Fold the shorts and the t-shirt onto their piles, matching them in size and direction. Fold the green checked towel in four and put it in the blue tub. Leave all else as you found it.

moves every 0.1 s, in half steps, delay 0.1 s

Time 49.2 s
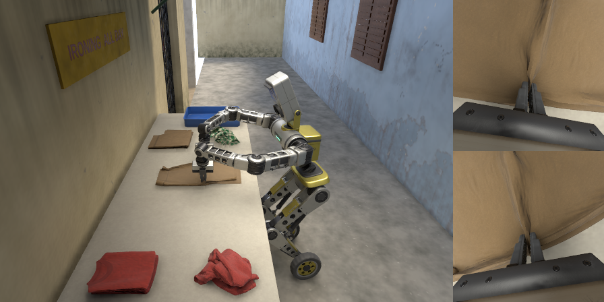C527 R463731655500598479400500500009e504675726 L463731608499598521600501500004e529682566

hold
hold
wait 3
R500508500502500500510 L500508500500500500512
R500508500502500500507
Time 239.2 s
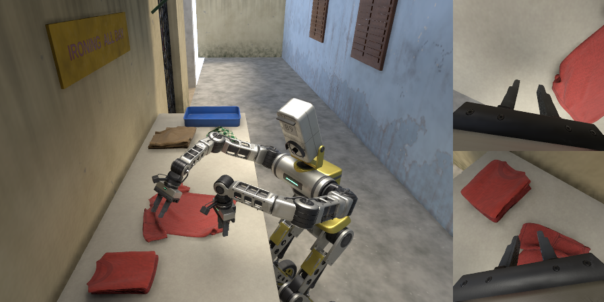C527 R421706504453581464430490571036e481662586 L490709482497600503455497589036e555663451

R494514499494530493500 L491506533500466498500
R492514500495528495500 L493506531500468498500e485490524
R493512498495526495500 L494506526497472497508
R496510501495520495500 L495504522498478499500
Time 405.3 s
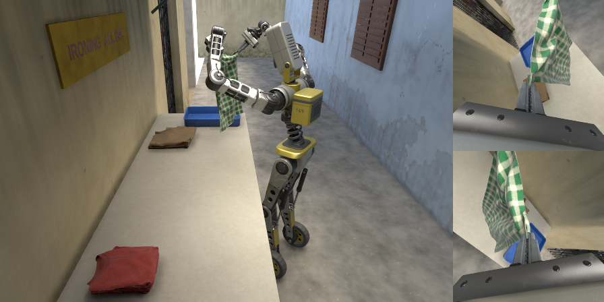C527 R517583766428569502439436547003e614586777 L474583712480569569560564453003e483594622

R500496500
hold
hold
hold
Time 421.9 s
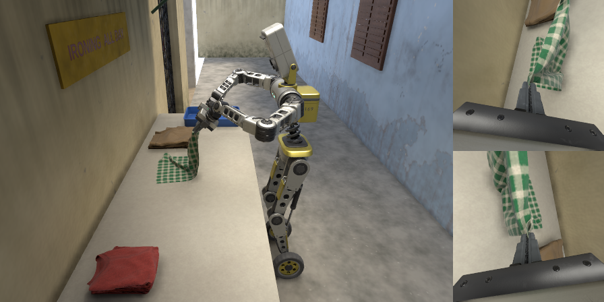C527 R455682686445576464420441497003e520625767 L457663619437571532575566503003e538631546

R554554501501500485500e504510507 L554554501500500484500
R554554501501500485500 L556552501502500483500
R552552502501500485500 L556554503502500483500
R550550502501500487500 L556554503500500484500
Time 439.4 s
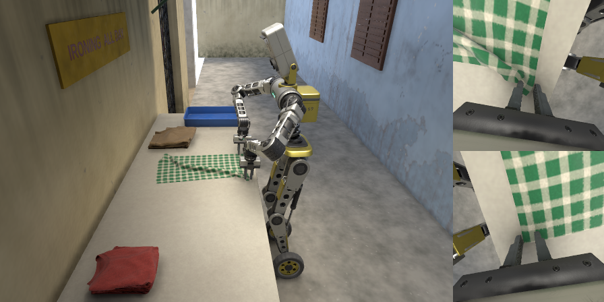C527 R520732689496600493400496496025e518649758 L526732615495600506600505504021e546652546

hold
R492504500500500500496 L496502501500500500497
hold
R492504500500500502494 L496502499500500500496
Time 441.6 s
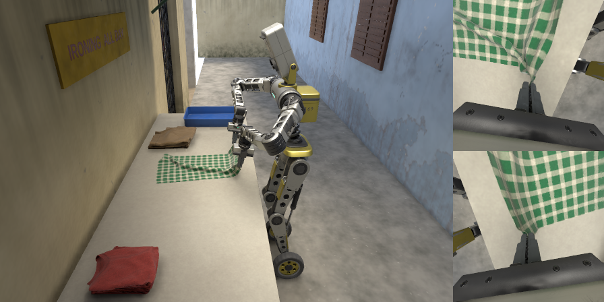C527 R505709688480598490402480496002e517634763 L510709615480598509598520503002e545642543

R437436497497498515500e502466508 L434436498502500516500
R437434497496498517500e502462508 L434434498500500518500
R436434499496500519500 L436434497500500518500
R436434499498500519500 L436434499502502518500
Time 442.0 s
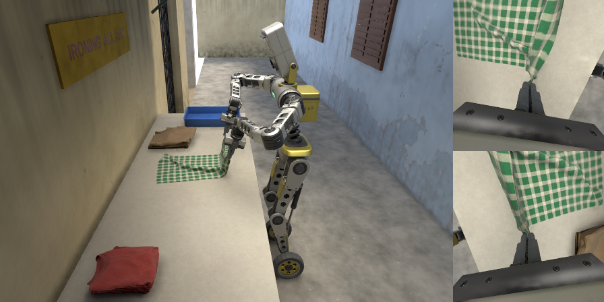C527 R491694687468594487405468496002e518627764 L495694614468594509595532504002e543637544

R436434499498500519500 L434434499501502520500
R436438497498500519500 L432436498501500520500e485474506
R434436498496498519500 L431436496501500520500e487478505
R434436498496498519500 L432436498501502520500e484484510
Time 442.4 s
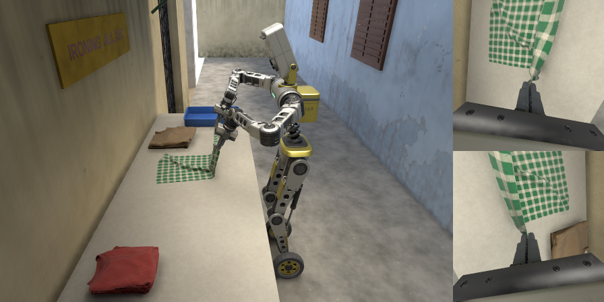C527 R478681687457589486410456497002e518622764 L482681614456589511590544503002e540633544

R434436499498500519500 L432436500501500520500
R434436499498500519500 L434436498501500520500
R434434498497500521500 L434436498501502520500
R436434497497498521500 L434434498501502520500
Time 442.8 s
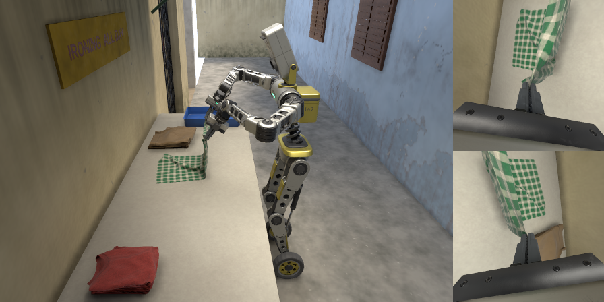C527 R461665687443581484419442497002e518617763 L465665613442580512581558503002e536629547

R436434497499498521500e495480489 L434434498501500520500
R436434497499500521500e495476487 L432434498501500520500
R436434497499498521500 L434434498501502520500
R436434499497498521500 L434434498501502522500
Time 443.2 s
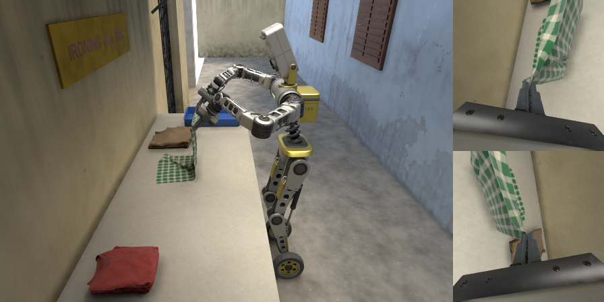C527 R447650686431571482429430497002e516613760 L450651613431571512572570502002e531626551

R436434499497498521500 L434434498501502522500
R434434498499500521500 L434434498501502520500
R434434498499500521500 L434434498501500520500
R436434497497498521500 L434434498499500523500
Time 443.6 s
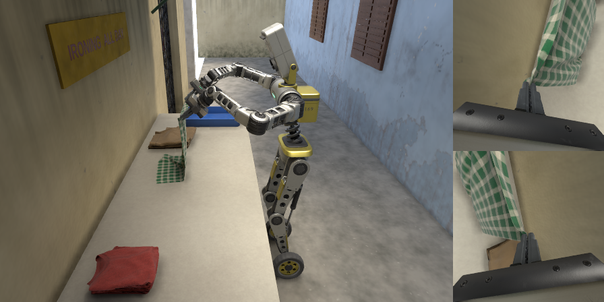C527 R432636686421559481441420497002e514610756 L435636612421559514560580502002e526623555

R436434497497498521500 L434434498499500523500
R434434498499500521500 L434434498499500521500
R434434498499500521500 L434434498499500521500e478478530
R434434498499500521500 L434434498499500523500
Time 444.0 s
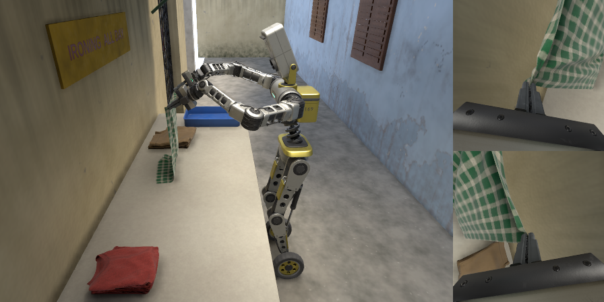C527 R418621685414546479454411498002e511608749 L420621611412546514546589501002e521619562

R434434499499500523500 L434434498499500523500
R436436497499500523500 L434436498501500520500
R436436497499500521500 L436436499501500520500
R440440498498500519500 L440440498499500521500
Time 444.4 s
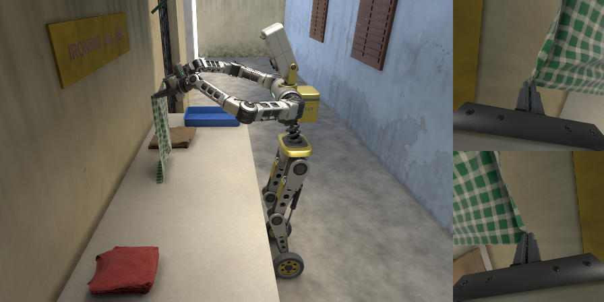C527 R403607684407531479468405499002e508606739 L405607611406532514532595501002e515615572

R448448498500500516500 L446446499498500519500
R458460498499502515500 L459458500499500515500
R471470499498502511500 L471472499500500510500
R485486499 L485484497
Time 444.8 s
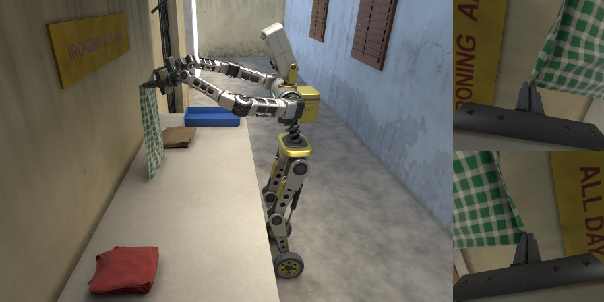C527 R392596684404520479480402499002e506605728 L395596611403520514520598500002e511612582

R496496501500500502500
hold
hold
hold
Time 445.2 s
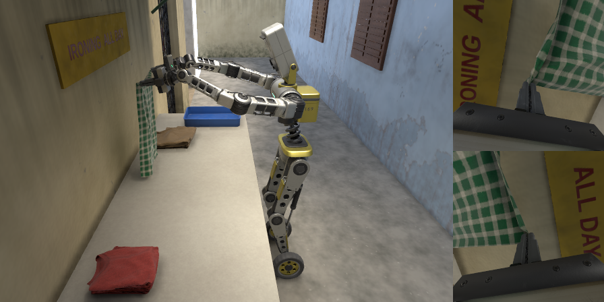C527 R391595684404519479481402499002e506605727 L394595610403519514519598501002e511612583

hold
R500500500
hold
hold
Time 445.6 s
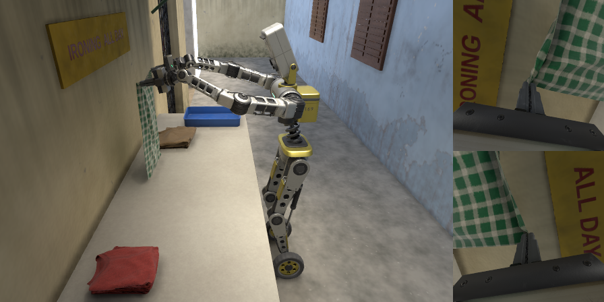C527 R391595684404519479481402499002e506605727 L394595610403519514519598501002e511612583

hold
hold
hold
hold
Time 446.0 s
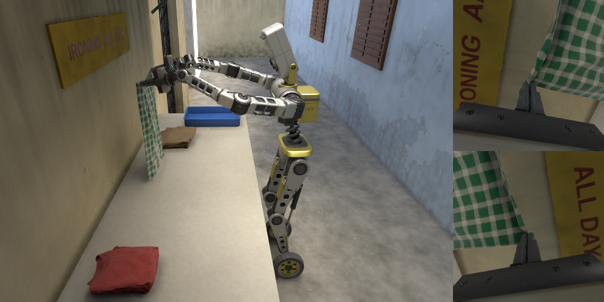C527 R391595684404519479481402499002e506605727 L394595610403519514519598501002e511612583

hold
hold
hold
hold
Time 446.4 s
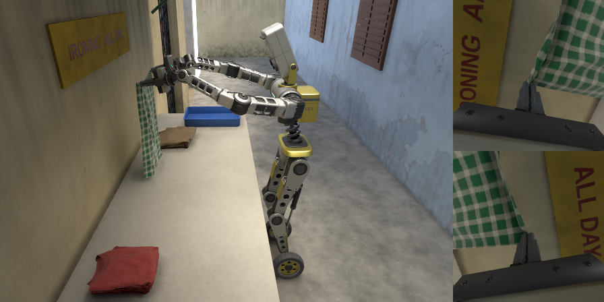C527 R391595684404519479481402499002e506605727 L394595610403519514519598501002e511612583

hold
hold
hold
hold
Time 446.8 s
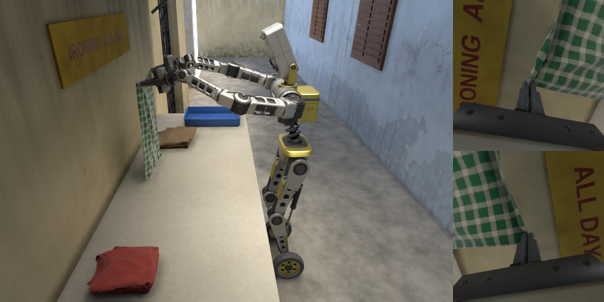C527 R391595684404519479481402499002e506605727 L394595610403519514519598501002e511612583

hold
hold
hold
hold
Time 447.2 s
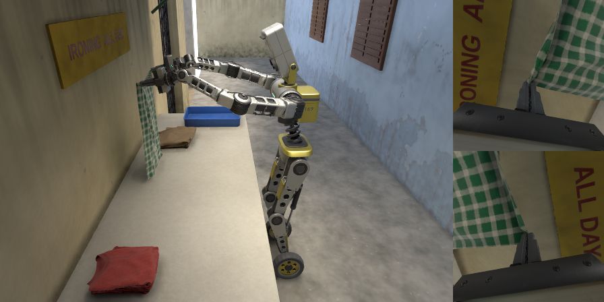C527 R391595684404519479481402499002e506605727 L394595610403519514519598501002e511612583

hold
hold
hold
hold
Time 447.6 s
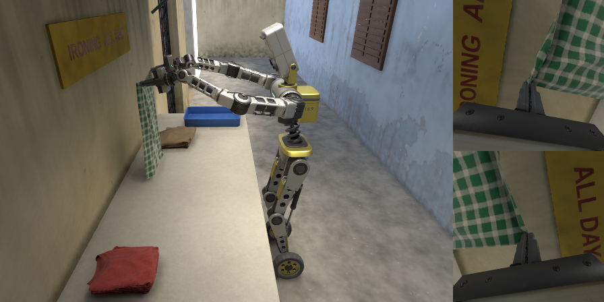C527 R391595684404519479481402499002e506605727 L394595610403519514519598501002e511612583

hold
hold
hold
hold
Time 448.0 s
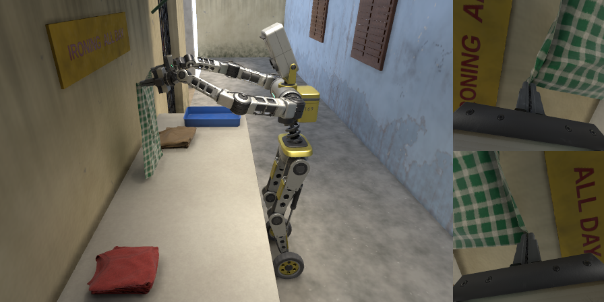C527 R391595684404519479481402499002e506605727 L394595610403519514519598501002e511612583

hold
hold
hold
hold
hold
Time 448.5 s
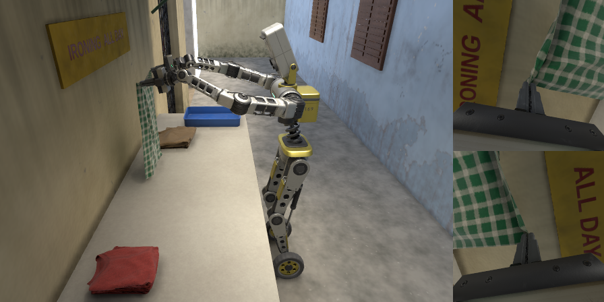C527 R391595684404519479481402499002e506605727 L394595610403519514519598501002e511612583

hold
hold
hold
hold
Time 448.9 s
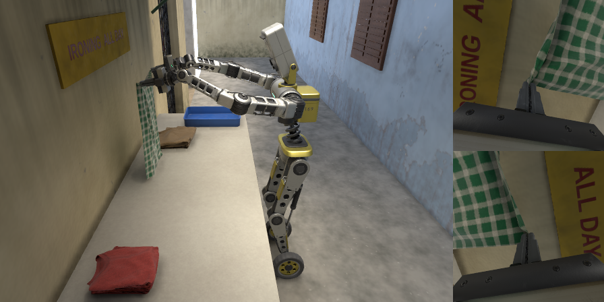C527 R391595684404519479481402499002e506605727 L394595610403519514519598501002e511612583

hold
hold
R500512502 L502512500
R505528503500500498500 L506528499500500498500
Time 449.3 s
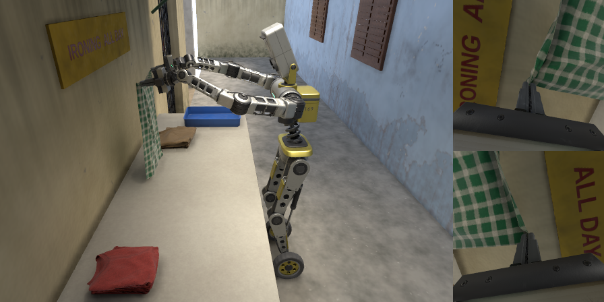C527 R391595684404519479481402499002e506605727 L394595610403519514519598501002e511612583

R514542505501500494500 L514542497501500494500
R528546504500500492500 L526548496502500491500
R548538503501500487500e513498554 L549538498502500489500
R566526502501500485500e521488561 L568526502501500485500
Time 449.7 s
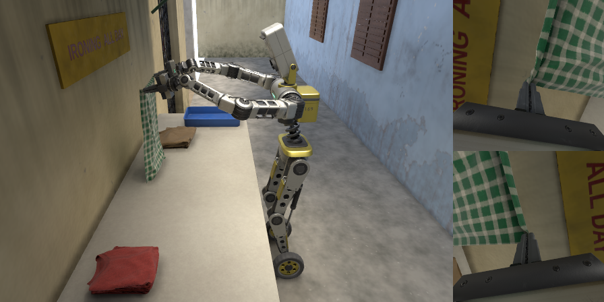C527 R396604685405524479476403499002e506608734 L398604610404524514524597501002e513616577

R577516504500500484500 L577516502500500484500
R577518504500500484500 L577516502500500484500
R573526503502500481500 L575524503500500482500
R570534502502500481500 L570534502502500481500
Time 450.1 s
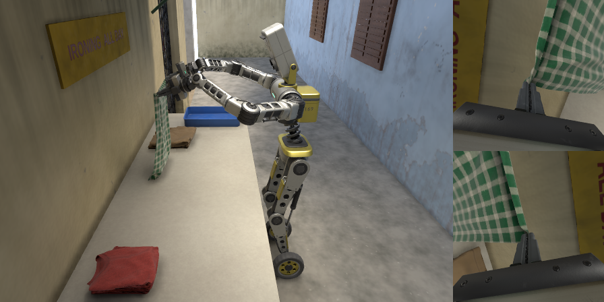C527 R414610686409537480463407499002e512605749 L417610611408536514537593501002e521617563

R568540502502498481500 L566542502502500481500
R564546503499498480500 L564548503501500479500
R562548501499500480500 L564548501499500480500
R562550501502500481500 L564550501499500480500
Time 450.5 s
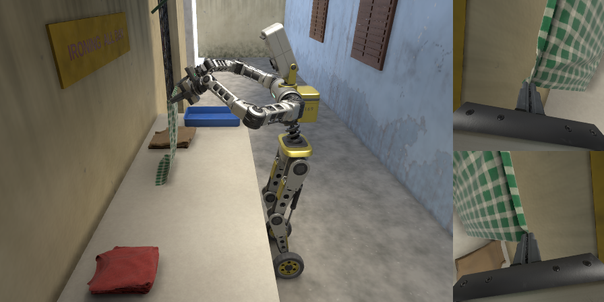C527 R429620686415549479450413498002e515606756 L432620611414549514550587502002e526619556

R564550501502500481500 L564550501502500481500
R564550503501500479500e513500520 L563548503502500481500
R563550503501500479500e513500520 L563548503501500479500
R563550503502500481500e513504520 L564550503501500479500
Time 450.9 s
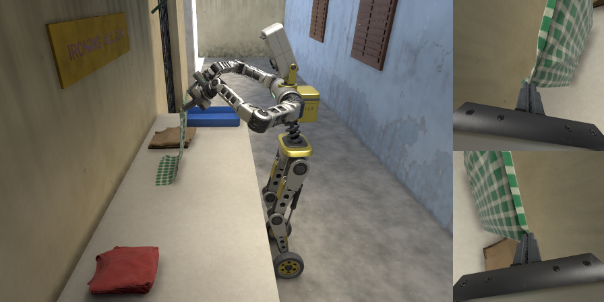C527 R443631687423561480438422498002e519607761 L446630612422561514562579503002e531621551

R562552501502500481500 L562552501501500479500
R562550501501500479500 L562552501499500480500
R562550501501500479500 L562550501499500480500e522502482
R563550503499500480500 L563550503502500481500
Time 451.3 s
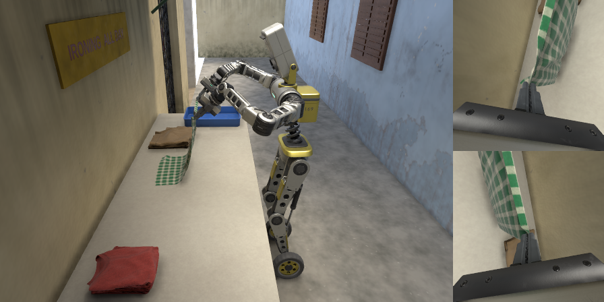C527 R455641687432571480428430497002e520609764 L458641612431571514571570503002e535623548

R564550503502500481500 L563550503502500481500
R562550501502500481500 L562552501501500479500
R562552501501500479500 L564550501501500479500
R564550503501500479500 L564550503501502479500
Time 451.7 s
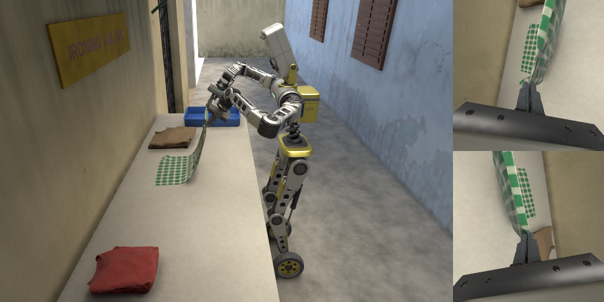C527 R471653688445581480418443497002e522612768 L474653613443581515582557504002e541625544

R564550503501500479500e506506509 L563550503501502479500
R562550501501500479500 L562550501499500480500
R562550501501500479500 L564550501499500478500
R564550503501500479500 L564548503501500479500
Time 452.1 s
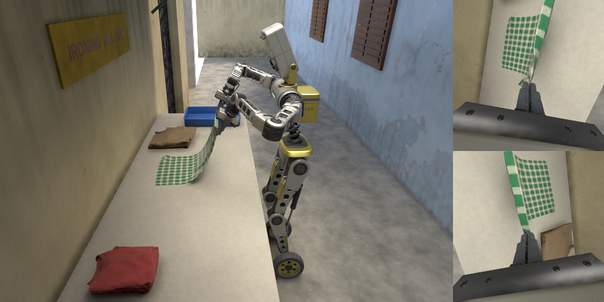C527 R485664688458589481410457496002e523615769 L488664613457589516590544503002e545627542

R564548503501500479500 L564550503501500479500
R564548501501500479500 L564550501501500479500
R564550501501500479500 L564548501501500479500
R564550503501500479500 L564548503501500479500e515506494
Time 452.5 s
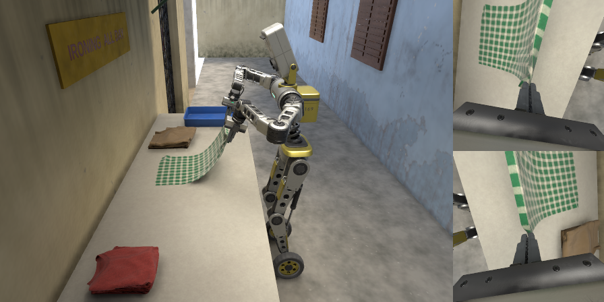C527 R500675689472594482404471496002e523619770 L502675614471594516596529503002e549630540

R559544504499500480500 L558544502501500479500e513506495
R550538502500500484500 L552538502500500482500e509508496
R539530501501500487500 L541530500499500486500e506508499
R529522499500500490500 L529522501500500492500e506506499
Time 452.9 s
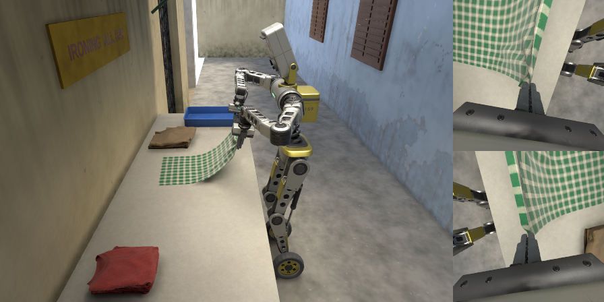C527 R510683689484597482402483496002e524622771 L513683614483597517598517504002e551631539

R516512500501500494500 L515512501501500496500e504500499
hold
hold
hold
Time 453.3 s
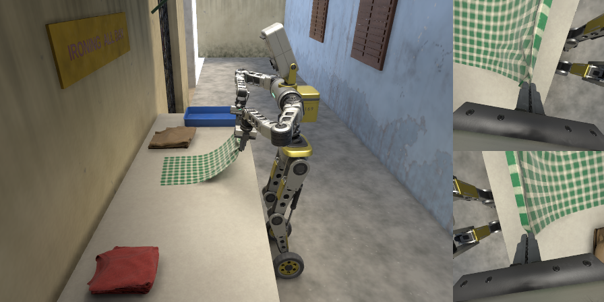C527 R513685689487598482401486496002e523624771 L516686614485597517599514504002e552632539

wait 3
B494500500
B481500500
B466500500
L506496501500500500500 B454500500
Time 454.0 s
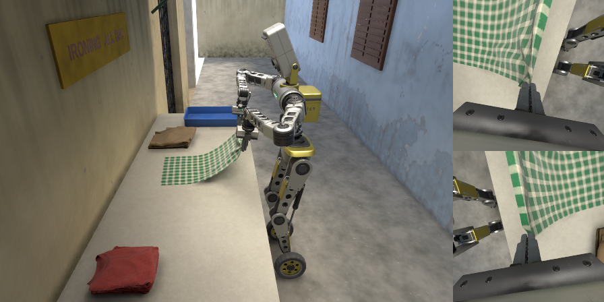C527 R520686689487598482401487496002e531624771 L523686614486598517599514504002e559632539

B449500500
B450500501
B458500501
B472500500
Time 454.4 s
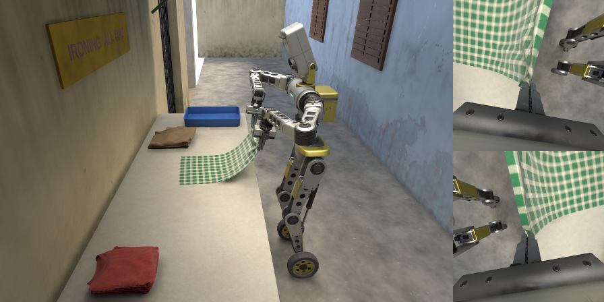C527 R542685690487598482401486496002e552624771 L545685615485597517599514504002e581632539

B488500500
hold
hold
hold
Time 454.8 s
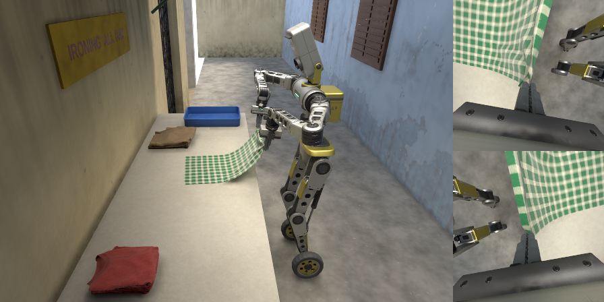C527 R545686690487598482401486496002e555624771 L548685615486598517599514504002e584632539

L502500500
hold
hold
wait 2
B504500501
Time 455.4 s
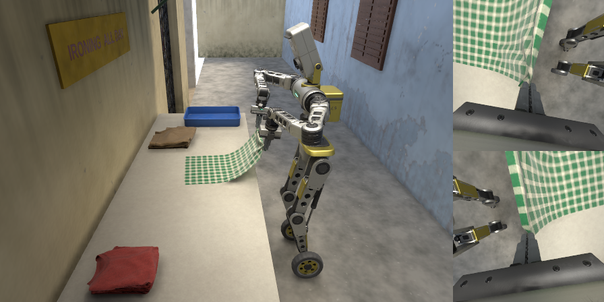C527 R545685690487598482401486496002e555624771 L548685615486598517599514504002e584632539

B514500502
B528500504
B542500506
B552500508
